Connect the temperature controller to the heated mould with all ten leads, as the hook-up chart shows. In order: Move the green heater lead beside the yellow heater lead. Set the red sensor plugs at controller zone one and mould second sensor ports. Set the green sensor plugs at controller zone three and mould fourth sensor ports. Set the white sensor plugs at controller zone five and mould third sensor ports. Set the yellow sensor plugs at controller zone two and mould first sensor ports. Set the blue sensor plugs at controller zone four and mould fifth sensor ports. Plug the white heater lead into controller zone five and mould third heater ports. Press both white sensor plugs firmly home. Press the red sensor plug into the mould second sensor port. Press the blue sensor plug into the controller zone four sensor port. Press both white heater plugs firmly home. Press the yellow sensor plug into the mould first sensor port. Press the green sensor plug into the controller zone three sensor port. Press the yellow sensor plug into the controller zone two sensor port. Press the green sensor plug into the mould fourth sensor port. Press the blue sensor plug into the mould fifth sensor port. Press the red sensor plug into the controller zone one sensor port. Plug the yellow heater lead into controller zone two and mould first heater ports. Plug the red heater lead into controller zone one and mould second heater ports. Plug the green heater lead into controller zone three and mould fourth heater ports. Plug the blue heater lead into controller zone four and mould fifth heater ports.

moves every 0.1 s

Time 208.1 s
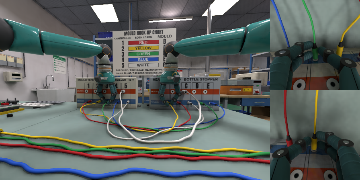C503 R541518359501599513400501499009t500484646i512509647m488510648e593468299 L464518366501599513402499519008t500514646i512488647m488488647e410465307

Rt500518493i500491496m500489495 Lt500479490i500513494m500513494
Rt500526487i500486492m500482491 Lt500474486i500518491m500518491
Rt500526486i500482490m500480490 Li500519491m500519491
Ri500482491
R500500501t500524487 L501500501
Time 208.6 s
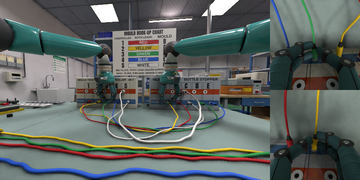C503 R541518359501599513400501499005t500488645i512509646m488510647e593468299 L464518366501599513402499519004t500510645i512489646m488489646e409466307

R500500503 L501499502
R500500504 L501499503
R500500506 L501500505
R500501507 L501500506
R500501507 L500500506
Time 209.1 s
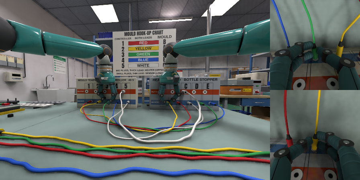C503 R541518360501599512400501499005t500488645i512509646m488510646e592469300 L465518367501599513402499519004t500510645i512489646m488489646e411466308

R500500508 L500500507
R500500509 L500500508
hold
L501500506
hold
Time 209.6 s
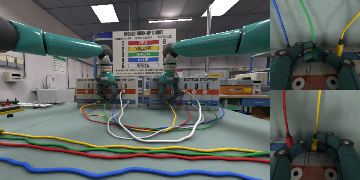C503 R541518361501599512400501499005t500488645i512509646m488510646e591469300 L464518368501599513402499519004t500510645i512489646m488489646e411466308

hold
R501500503 L500501502
R501500500m500481491 L500501500t500477487i500518492m500518492
R500500500t500517491i500488494m500487494 L500501500t500484491i500513494m500512494
R500500500t500504497i500499498m500498498 Lt500497497i500502498m500502498
Rt500495500i500507500m500507500 Lt500507500i500495500m500494500
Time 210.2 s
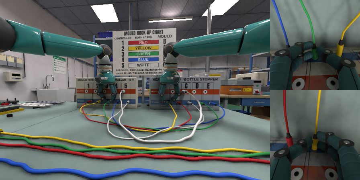C503 R541518360501599513400501499006t500488645i512510646m488511646e592469299 L464518367501599513402499519005t500511645i512489646m488489646e410466307

Rt500493501i500508501m500507500 Lt500508501i500493501m500493501
Rt500493501i500508501m500507500 Lt500508501i500493501m500493501
Rt500496501i500504501 Lt500504501i500496501m500497501
Rt500499500i500501500m500501500 Lt500501500i500499500
hold
Lt500499500i500501500
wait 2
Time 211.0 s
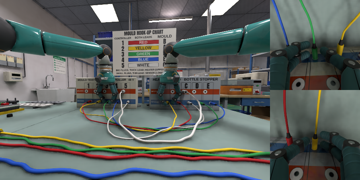C503 R541518360501599513400501499020t500481645i512518647m488518646e592469299 L464518367501599513402499519019t500519645i512482647m488482647e410466307

R500495500 L500498499
R500489500 L499497499
R499486500 L499496499
R499486500 L499495499
R500485500 L500495500
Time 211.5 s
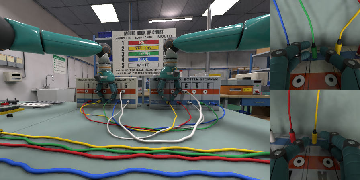C503 R541512360501599513400501499020t500481645i512518647m488518646e591466299 L464516367501599513402499519019t500519645i512483647m488482647e410465307

R501485500 L501495500
R500485499 L501495500
R499484498 L500495500
R500484498 L500495499
R504484499e501489498 L499494499
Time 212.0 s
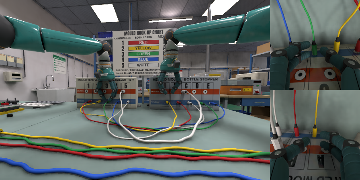C503 R541504360501599513400501499020t500481645i512518647m488518646e591462299 L464514367501599513402499519019t500519645i512483647m488482647e410464307

R513482499e507488495 L496495500
R523481499e514490492 L492496501
R531489498500499500500e518495490 L490498500e494498498
R535493498 L489496500
R538495497 L488495501500499500500
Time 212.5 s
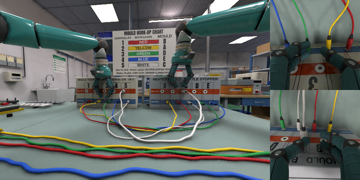C503 R555497359500599513400501498020t500481645i512518647m488518646e598458295 L460511367501599514402499519019t500519645i512483647m488482647e407462306

R540500496 L486502499
R539500496 L486501500
R534503496500500499500 L489502500
R527510496 L491502500
R521518497 L492502500
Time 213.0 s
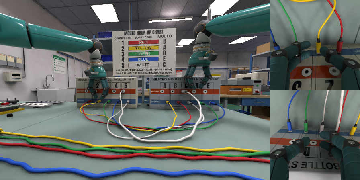C503 R574500357501599513400501498020t500481645i512518647m488518646e609459287 L453512367501599513402499518019t500519645i512483647m488482647e404462304

R517527498 L494502500
R514532499e510510493 L496502500
R510530500 L497503500
R507525500 L498504500
R503519500 L499506500
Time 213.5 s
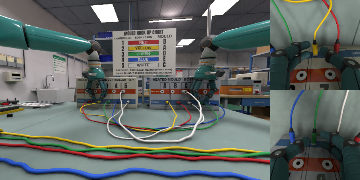C503 R579515356501599513400502498020t500481645i512518647m488518646e614465284 L451514367501599513402499518019t500519645i512483647m488482647e402463303

R501513500 L500508500
R499509500 L501510501
R499507501 L501510501
R500504501 L500506501
hold
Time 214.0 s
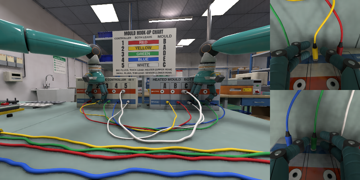C503 R579519357501599513400502498020t500481645i512518647m488518646e615467284 L452518367501599513402499518019t500519645i512483647m488482647e402465303

hold
hold
R501500499 L501501500500501500500
R501499499t500504500i500496500m500497500 Lt500496500i500505500m500505500
R501499499t500505500i500495500m500496500 L500501500t500495500
Ri500495500m500496500 Lt500495500i500505500m500506500
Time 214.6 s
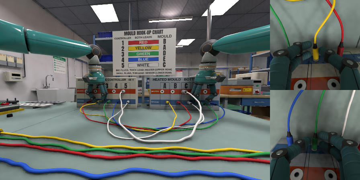C503 R580518356501599513400502498013t500485645i512515647m488515646e615467283 L452518367501599513402499519012t500515645i512486647m488486647e402465303

Rt500505500i500495500m500496500 Lt500495500i500506500m500506500
Rt500505500i500495500m500496500 Lt500500499i500505500m500506500
Rt500499500i500495500m500496500 Lt500501500i500506500m500501500
Rt500499500i500499500m500495500 Lt500490496i500507497m500507497
Rt500510496i500493497m500494498 Lt500479491i500512494m500513494
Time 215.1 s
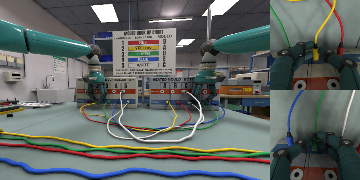C503 R580518356501599513400501498009t500485646i512511647m488511647e615467283 L452518367501599513402499519006t500514645i512491647m488490647e402465303

Rt500521491i500487494m500489495 Lt500473485i500517490m500519490
Rt500527485i500481490m500483491 Lt500474486i500519490m500520490
Rt500526486i500480490m500482491
Lt500476487
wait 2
R500500501 L500500501
L500499503
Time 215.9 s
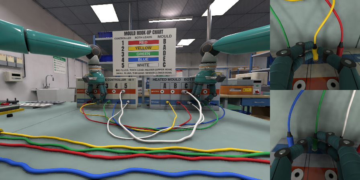C503 R580518356501599513400502498005t500489645i512510647m488510646e615467283 L452518367501599513402499519004t500512645i512491646m488490647e402465303

R500500503 L500500504
R500500504 L500500506
R500500506 L500500507
R500500507 L500499508
R500500507 L500500508
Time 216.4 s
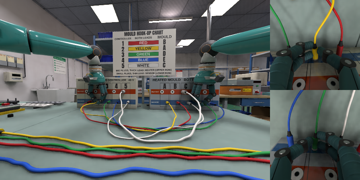C503 R580518357501599513400502498005t500489645i512510647m488510646e614468285 L452518368501599512402499519004t500512645i512491646m488490647e403466305

R500501507 L500500508
R500501507 L500500507
hold
hold
R499500503 L500500503
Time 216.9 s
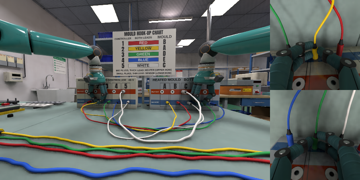C503 R580518358501599513400502498005t500489645i512510647m488510646e614468285 L452518369501599512402499519004t500512645i512491646m488490647e404466305

R499500501t500524487 L500500501i500518491m500519491
Rt500517491i500486493m500488494 L500500501t500483492i500512494m500513494
R499500501t500504497i500498498m500499498 Lt500496498i500501498m500502498
Rt500494500i500506500m500506500 Lt500506501i500493500m500493500
R500500501t500493500i500507500m500507500 Lt500507501i500492500m500493500
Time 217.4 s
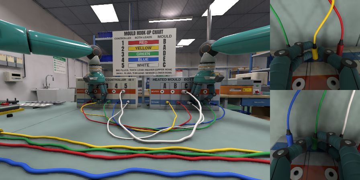C503 R580518357501599513400502498011t500485645i512513646m488513646e614467284 L452518369501599513402499519010t500514645i512487646m488487646e403466304

Rt500493501i500508500m500507501 Lt500507500i500492500m500493500
Rt500496501i500504500m500504501 Lt500504500i500496500m500496500
Rt500499500i500501500m500501500 Lt500501500i500499500m500499500
hold
R500500500t500501500 L500500500t500499500
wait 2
R500495499 L500495499
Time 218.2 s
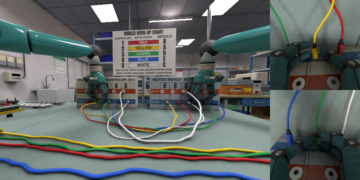C503 R580518357501599513400502498019t500481645i512518646m488517646e614467284 L452518369501599513402499519020t500519645i512482646m488482646e403466304

R500490499 L500490499
R502487498 L498487498
R505488497 L495487498
R515491496 L486491498
R525496495 L477496499
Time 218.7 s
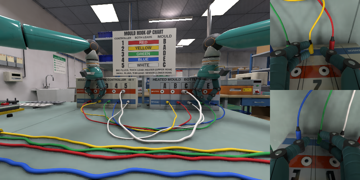C503 R583513356501599514400502498019t500482645i512518646m488517646e616465282 L449512368501599513402499519020t500519645i512482646m488482646e401463303

R528501494 L472503499
R524505495e510497488 L476507499e486499492
R514509497 L485510500
R505510499 L494510500
R500510501 L499510501
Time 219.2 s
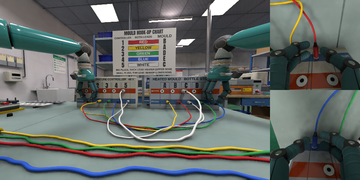C503 R593515354501599513400502498019t500481645i512518646m488517646e620464278 L439516368501599513402499519019t500519645i512482646m488482646e395463299

R500509501 L499509502
R500505501
L500502500
hold
L500500500
R499500500
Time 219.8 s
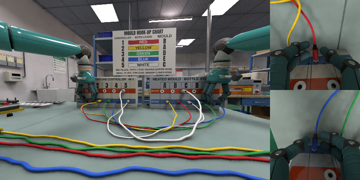C503 R593517355501599513400502498019t500481645i512518646m488517646e620465278 L439518368501599513402499519019t500519645i512482646m488482646e395464299

R499501501499501501500 L500499502
R499502501 L501499502500499500500
L501500502
hold
hold
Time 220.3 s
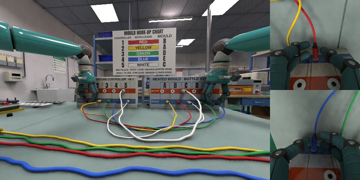C503 R592518355501599512400501499019t500481645i512518646m488517646e620466278 L439518369501599513402499518019t500519645i512482646m488482646e396464300

Rt500504500i500497500m500497500 Lt500496500i500503500m500504500
Rt500505500i500496500m500496500 Lt500495500i500504500m500505500
Rt500505500i500496500 Li500504500
Rt500505500i500496500m500496500 Lt500495500i500504500m500505500
Rt500499500i500496501m500496501 Lt500501500i500504500m500505500
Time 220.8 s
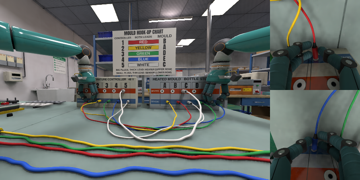C503 R592518355501599512400501499010t500486646i512513646m488513646e620466278 L439518369501599513402499518009t500514646i512487646m488488647e396464300

Ri500496500m500496500 Lt500501500i500504500m500505500
Ri500495500m500495500 Li500504500m500500499
Ri500494500m500494500 Li500505500m500499500
Rm500500499 Lt500499500i500500499m500501500
Rt500510496i500494497m500494497 Lt500490496i500506497m500509497
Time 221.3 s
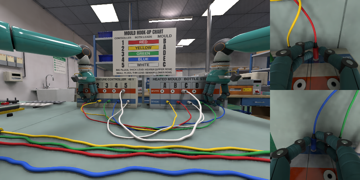C503 R592518355500599513400501499008t500483646i512508648m488510647e620466278 L439518369501599513402499518009t500516646i512489646m488489647e396464300

Rt500520491i500489494m500488494 Lt500484493i500510495m500513495
Rt500527486i500483490m500482491 Lt500487494i500509496m500511495
Ri500482490m500481491 Lt500486494i500511496m500512495
Lt500483492i500513495m500514494
R501501502 L500499501
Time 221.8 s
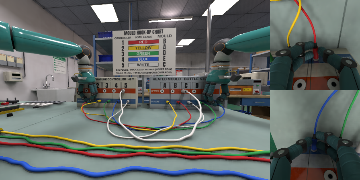C503 R592518355501599513400501499004t500487645i512508646m488509646e620466278 L439518369501599513402499518005t500513645i512491646m488491646e396464300

R501501503 L500499502i500513494m500515493
R501501504 L500500504t500482491
R501501506 L500500505t500481490i500514493m500516492
R502501507 L500500506t500479489i500516492m500518491
R502500508 L501500507t500477488i500518492m500519491
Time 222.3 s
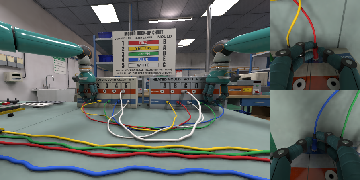C503 R593518356500599512400501499004t500487644i512508646m488509646e619466280 L439518370501599512402499519005t500513645i512491646m488491646e397465301

R501501508 L501500508
R501501508 L501500508
Li500518491
R501501506 L500499505
hold
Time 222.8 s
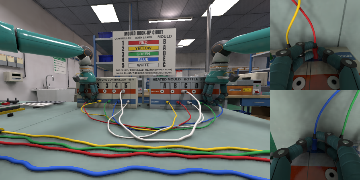C503 R593518357500599512400501499004t500488644i512508646m488509646e618466280 L439518371501599512402499518005t500512644i512490646m488491646e398465301

hold
R500501503 L500500503
R500501501t500523488i500482491m500481491 L500500502t500483492i500514494m500515493
R500501501t500517492i500488494m500487494 L500500502t500494498i500505498m500505498
R500501501t500504498i500500498m500499498 Lt500501500i500499500m500499500
Rt500495501i500508500m500507500 L500500502t500502500i500498500m500498500
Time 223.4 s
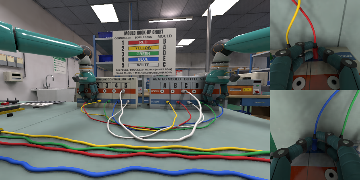C503 R593518356501599513400501499006t500487644i512509646m488510646e619466279 L439518370501599513402499519007t500514645i512490646m488490647e397465301

Rt500494501i500509500m500508500 Lt500503500i500497500m500497500
Rt500493501i500508501m500508501 Lt500503500i500497500m500497500
Rt500496501i500504501m500504501 Li500497500m500497500
Rt500499500i500501500 Lt500500499
Rm500499500
Rm500499500
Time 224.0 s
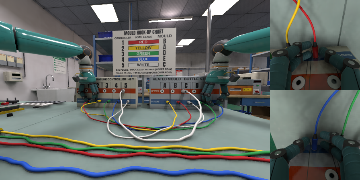C503 R593518356501599512400501499020t500481645i512518646m488518647e619466279 L439518370501599513402499518014t500516644i512485646m488485647e397465301

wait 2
R500495499 L500495499t500501501i500498500m500497500
R500490498 L500489498t500502501
R500485496m500501500 L500485497t500502501i500498500m500497500
R499484494 L500484496
R499485492 L500485494t500501500i500499500
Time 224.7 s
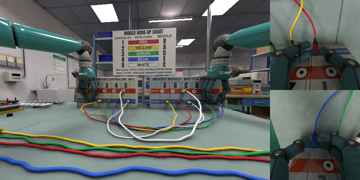C503 R592513355501599513400501499020t500481645i512518646m488518647e619464278 L439512369501599513402499518018t500518645i512483646m488482647e397462300

R499488492 L499487492
R500493494 L499493495t500501500
hold
hold
L500500500
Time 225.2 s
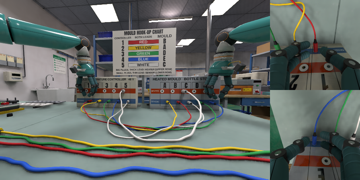C503 R592509352501599513400501499020t500481645i512518646m488518647e621463277 L439509367501599513402499518020t500519645i512482646m488482647e396461299

B499500500
B490500500
B477500500
B469500500
B471500500
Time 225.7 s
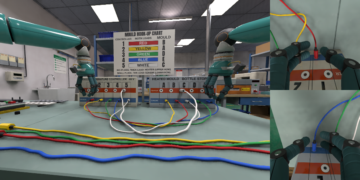C503 R592509352501599512400501499020t500481645i512518646m488518647e621463277 L439509367501599513402499518020t500519645i512482646m488482647e396461299

B484500500
hold
hold
hold
hold
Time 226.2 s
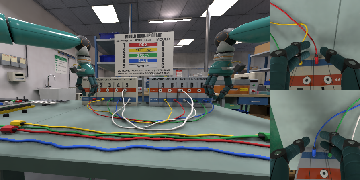C503 R592510352501599512400501499020t500481645i512518646m488518647e621463276 L439509367501599513402499518020t500519645i512482646m488482647e396461299

hold
hold
hold
hold
hold
